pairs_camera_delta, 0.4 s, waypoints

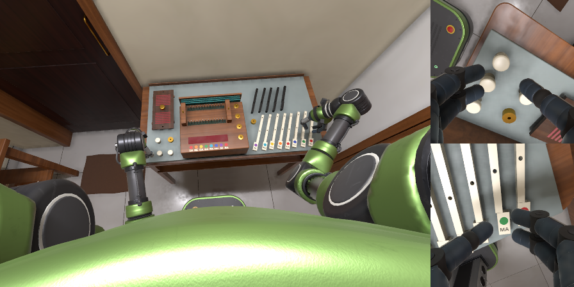R 445 -72 887, 9 38 92, 96 21 -18, 18, tips 0 -18 145, 12 17 147, -12 17 147. L -313 24 861, 0 36 93, -50 -81 31, 35, tips 0 26 145, 12 -26 146, -12 -26 146. Base. Camera 918, 0 -36 -93

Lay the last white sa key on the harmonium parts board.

done
